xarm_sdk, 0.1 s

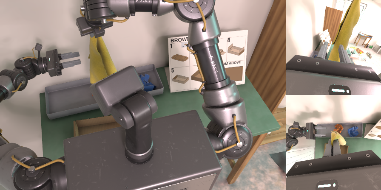R 556 46 560, 52 12 -85, 23 -97 0, 3. L 629 132 388, 1 -100 0, -100 -1 0, 36. Base. Camera -244 54 1203, 59 -14 -79, -25 -97 -2
right.set_servo_cartesian([556.1, 45.9, 559.8, -179.8, -32.1, 13.1])
right.set_gripper_position(22)
left.set_servo_cartesian([629.0, 131.8, 387.6, -17.7, -89.8, 108.4])
left.set_gripper_position(278)
base.move(0.0, 0.0, 0.0)

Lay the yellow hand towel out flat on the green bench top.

right.set_servo_cartesian([556.1, 45.5, 560.0, -179.8, -32.1, 12.9])
right.set_gripper_position(3)
left.set_servo_cartesian([631.2, 116.5, 387.2, -39.2, -89.9, 130.1])
